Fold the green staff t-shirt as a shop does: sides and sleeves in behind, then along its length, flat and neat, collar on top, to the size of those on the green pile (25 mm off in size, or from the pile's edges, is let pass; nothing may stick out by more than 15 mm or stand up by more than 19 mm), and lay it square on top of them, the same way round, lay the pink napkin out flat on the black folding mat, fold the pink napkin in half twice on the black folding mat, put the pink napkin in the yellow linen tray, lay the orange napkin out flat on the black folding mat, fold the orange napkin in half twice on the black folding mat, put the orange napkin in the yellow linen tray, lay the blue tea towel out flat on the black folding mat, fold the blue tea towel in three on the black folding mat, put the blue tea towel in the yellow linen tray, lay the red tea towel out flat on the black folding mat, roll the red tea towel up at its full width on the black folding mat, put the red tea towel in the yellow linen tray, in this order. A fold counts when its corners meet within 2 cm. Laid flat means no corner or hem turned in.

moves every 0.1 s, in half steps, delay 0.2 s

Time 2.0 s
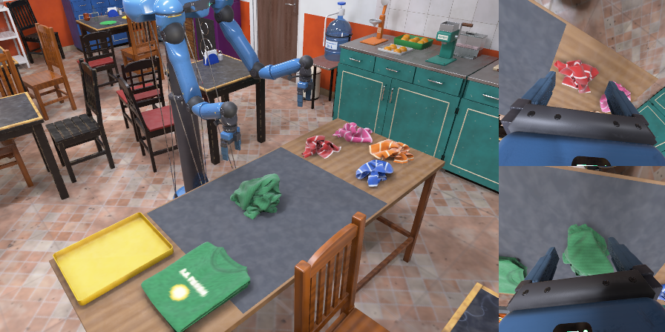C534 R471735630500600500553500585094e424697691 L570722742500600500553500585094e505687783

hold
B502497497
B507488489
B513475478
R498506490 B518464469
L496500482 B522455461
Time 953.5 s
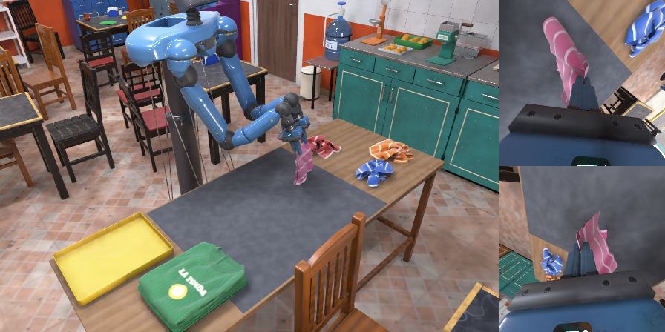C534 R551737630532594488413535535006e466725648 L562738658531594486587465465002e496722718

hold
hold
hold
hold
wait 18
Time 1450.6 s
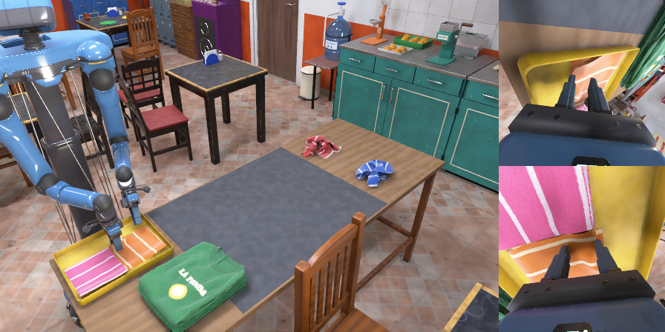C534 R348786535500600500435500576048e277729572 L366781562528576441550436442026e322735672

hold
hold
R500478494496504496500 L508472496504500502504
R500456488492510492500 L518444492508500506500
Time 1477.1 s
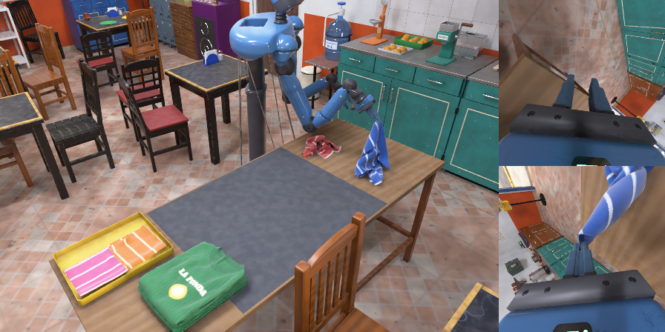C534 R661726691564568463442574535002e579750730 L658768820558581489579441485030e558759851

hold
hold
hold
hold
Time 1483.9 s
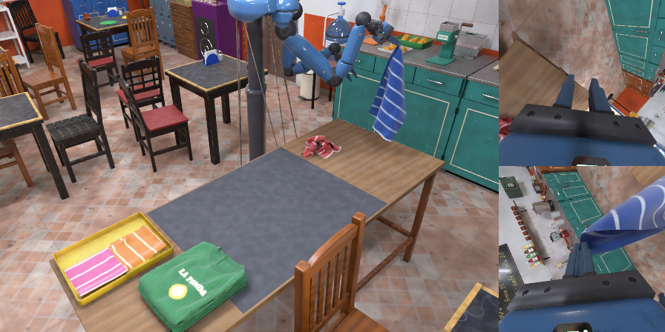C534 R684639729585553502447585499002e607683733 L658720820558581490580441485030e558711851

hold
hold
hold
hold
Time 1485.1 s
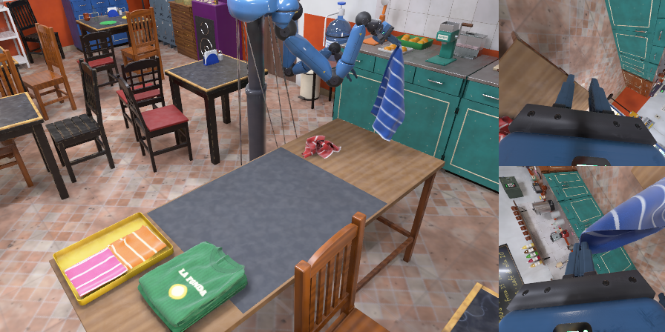C534 R684639729585553502447585499002e607683733 L658719820558581489579441485030e558711851

hold
hold
hold
hold
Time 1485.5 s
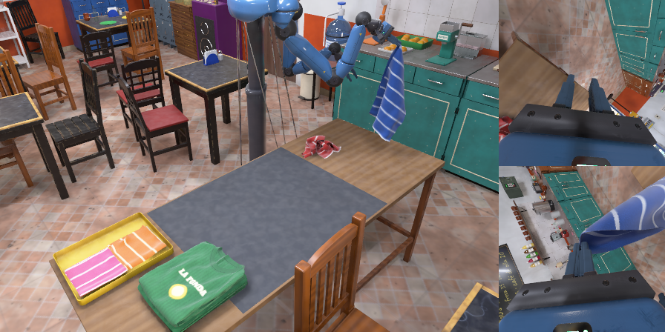C534 R684639729585553502447585499002e607683733 L658720820558581489579441485030e558711851

hold
hold
hold
hold
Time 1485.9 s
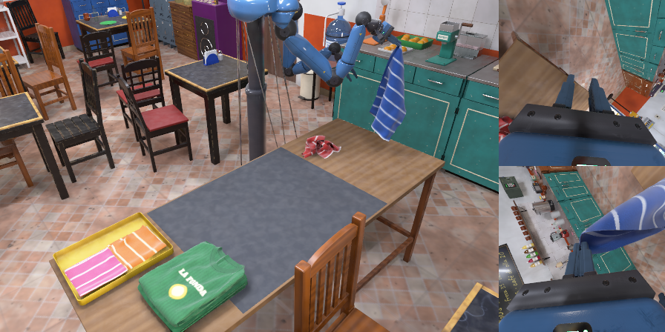C534 R684639729585553502447585499002e607683733 L658719820558581489579441485030e558711851

hold
hold
hold
hold
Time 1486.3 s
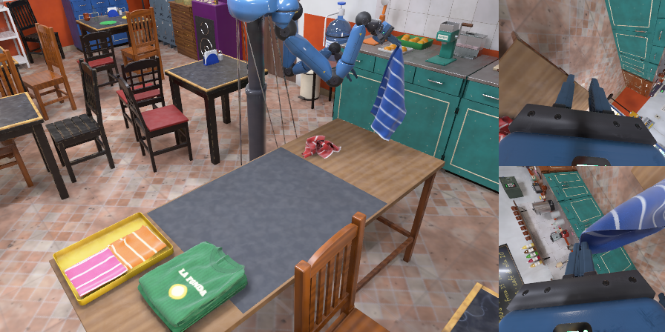C534 R684639729585553502447585499002e607683733 L658719820558581489579441485030e558711851

hold
hold
hold
hold
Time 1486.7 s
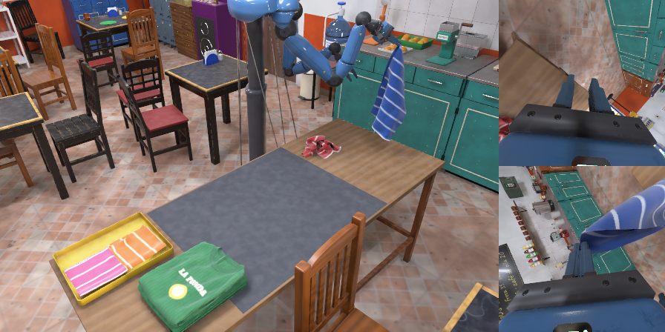C534 R684639729585553502447585499002e607683733 L658719820558581489579441485030e558711851

hold
hold
hold
hold
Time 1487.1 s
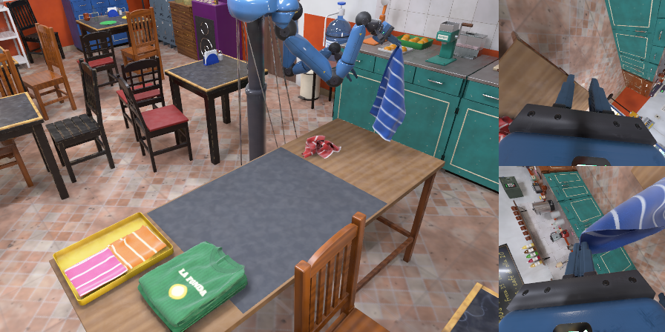C534 R684639729585553502447585499002e607683733 L658719820558581489579441485030e558711851

hold
hold
hold
hold
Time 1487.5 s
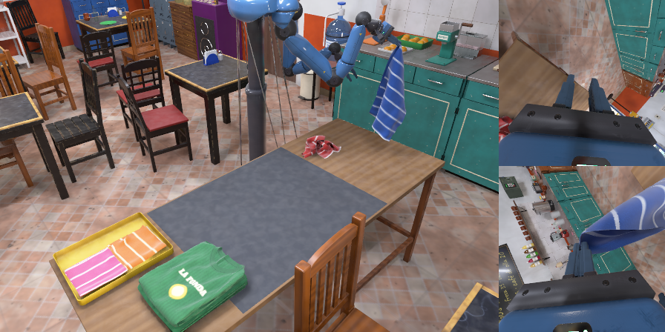C534 R684639729585553502447585499002e607683733 L658719820558581489579441485030e558711851

hold
hold
hold
hold
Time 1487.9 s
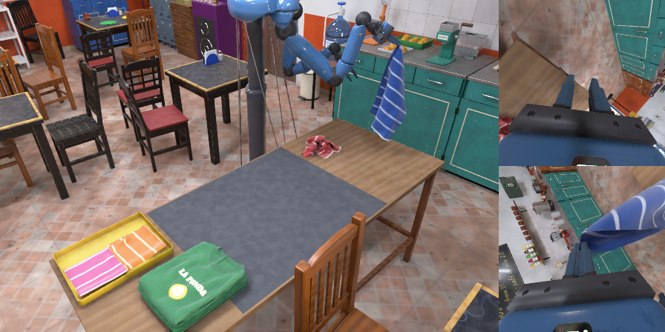C534 R684639729585553502447585499002e607683733 L658719820558581489579441485030e558711851

hold
hold
B500500498
B498497490
B496494478
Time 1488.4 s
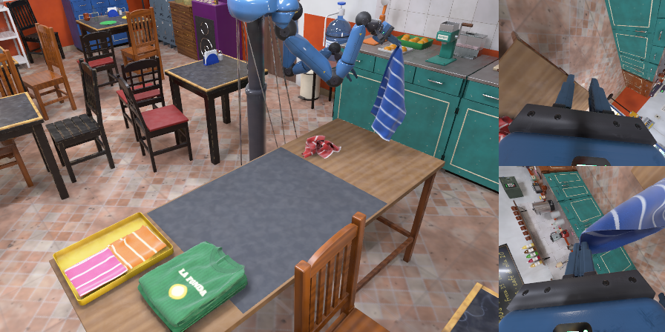C534 R684639729585553502447585499002e607683733 L658719820558581489579441485030e558711851

B494491465
B492488454
B489485445
B488484437
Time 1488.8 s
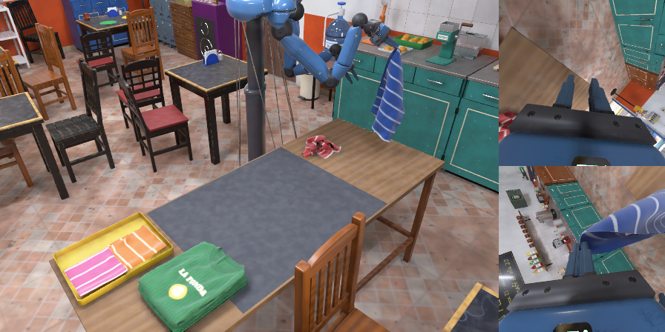C534 R676639715584553495447585503002e600683726 L657720808557581484578441479030e560711847

B487482430
B486481427
B485481425
B486482425
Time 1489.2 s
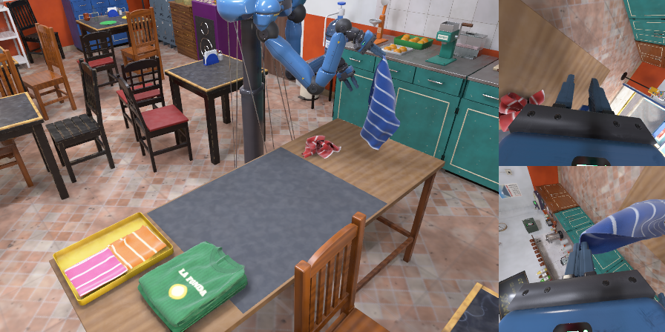C534 R648639681582553478449585514002e578683709 L648720776553581474572441464030e561711835

B487482428
B488483433
B488484439
B490487448
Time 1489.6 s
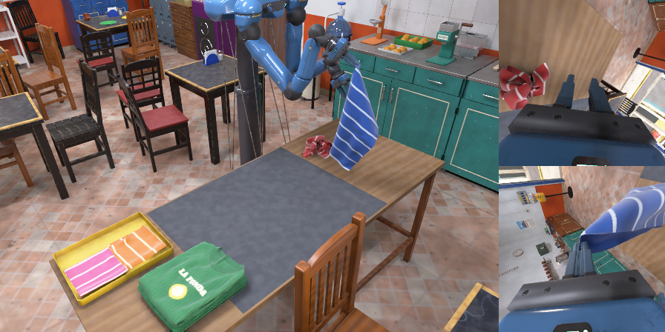C534 R611639651575553461453585525002e548683694 L632719744546581463562441448030e561711821

B493490459
B495492470
B497495482
B499497493
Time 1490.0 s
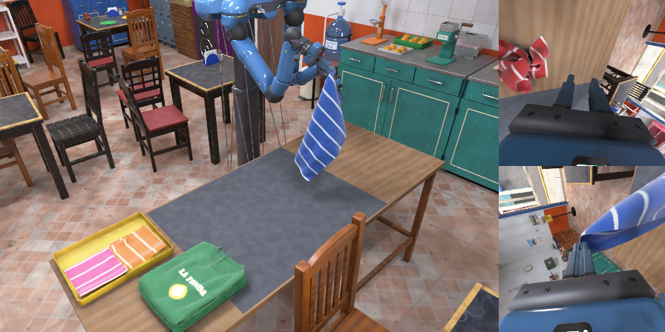C534 R582639637569553450458585532002e525683688 L617719725540581456554441440030e558711811

B500494499
B501486501
B502476501
B503467500
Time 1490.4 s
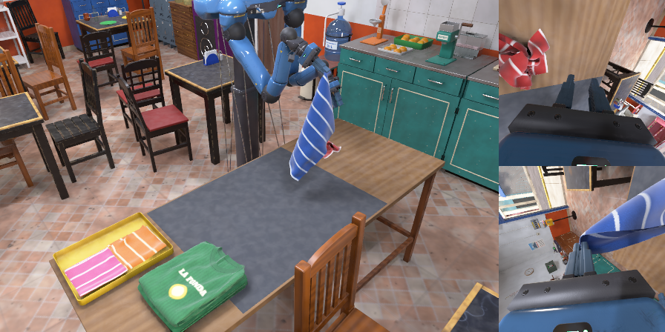C534 R578639635567553448458585532002e520683686 L615720722538581455553441439030e556711809

B503459500
B503453500
B503448501
B504446501
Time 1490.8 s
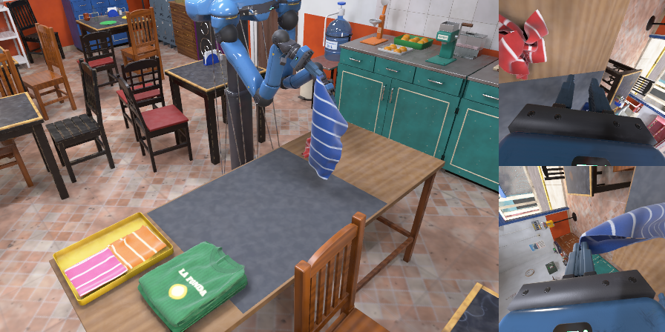C534 R567639624567553448458585532002e510683676 L603719711538581455553441439030e547711799

B504444500
B504443500
B504443500
B504446500
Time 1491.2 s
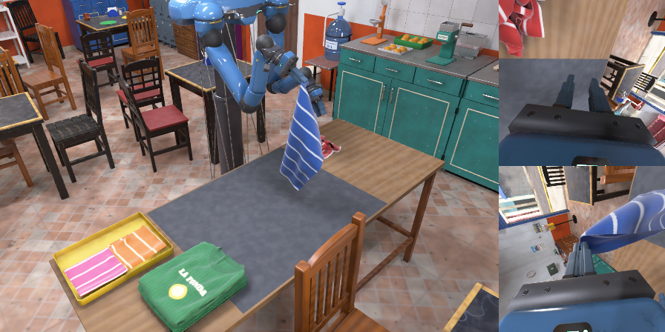C534 R549639606567553449458585532002e493683660 L586720694538581455553441439030e530711782

B503450500
B503456500
B503463500
B502471500
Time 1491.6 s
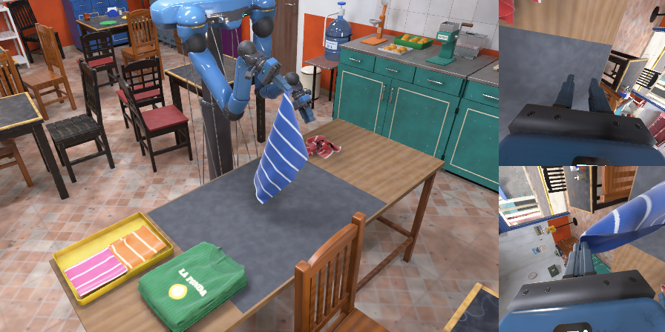C534 R532639589568553449458585533002e476683643 L568719677539581456553441439030e513711765

B501478500
B501488500
hold
hold
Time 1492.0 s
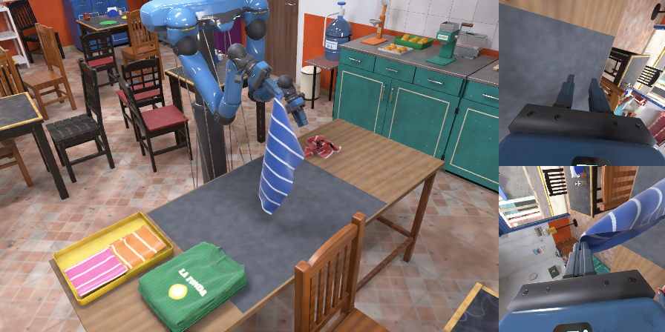C534 R524639581568553449458585533002e466683633 L560719669539581456553441439030e503711756

hold
hold
hold
hold
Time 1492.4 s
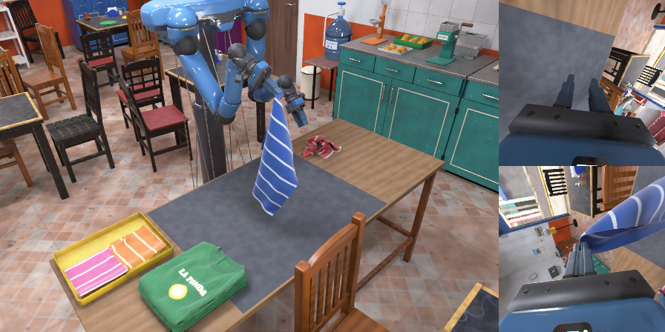C534 R524639582567553449458585532002e466683632 L561720669538581455553441439030e502711755

hold
hold
hold
hold
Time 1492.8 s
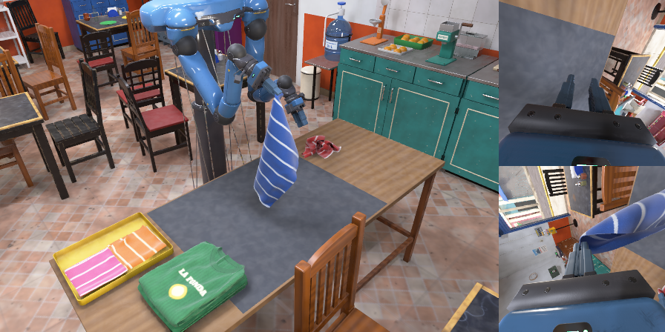C534 R524639581567553449458585533002e466683632 L560719669539581456553441439030e502711755

hold
hold
hold
hold
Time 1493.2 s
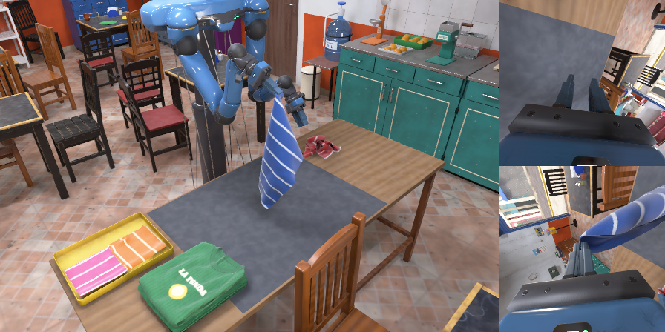C534 R524639581567553449458585532002e466683632 L561720669539581455553441439030e502711755

hold
hold
hold
hold
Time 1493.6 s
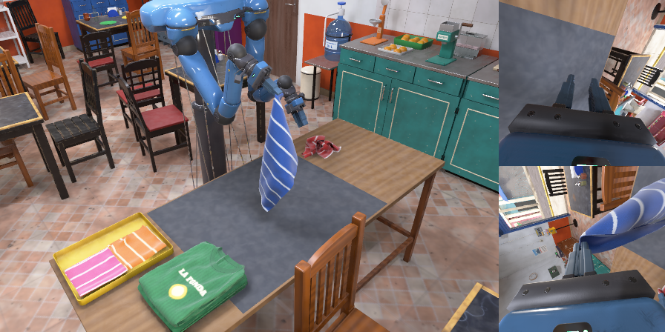C534 R524639581567553449458585532002e466683632 L560719669539581456553441439030e502711755

hold
hold
hold
hold
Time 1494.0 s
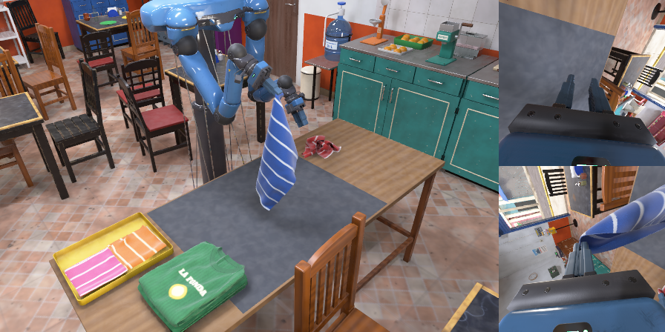C534 R524639581567553449458585532002e466683632 L560719669539581456553441439030e502711755

hold
hold
hold
hold
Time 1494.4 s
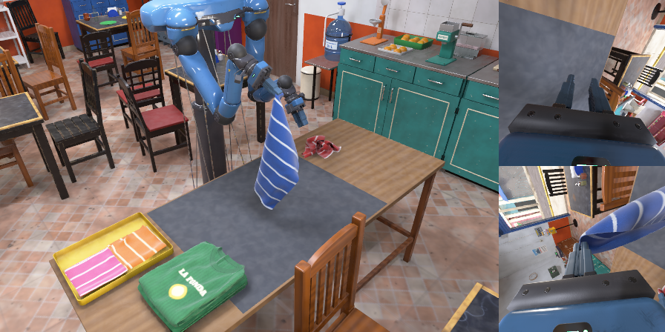C534 R524639581567553449458585532002e466683632 L560719669539581456553441439030e502711755

hold
hold
hold
hold
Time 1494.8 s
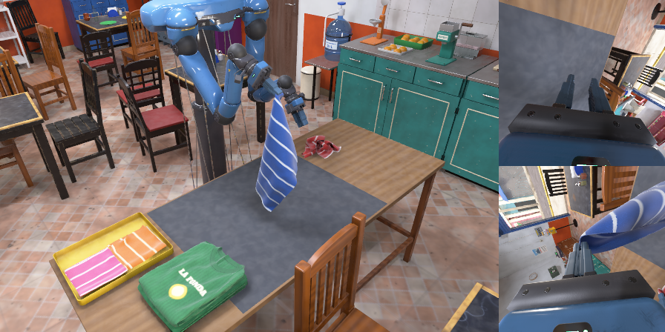C534 R524639581567553449458585532002e466683632 L560719669539581456553441439030e502711755

hold
hold
hold
hold
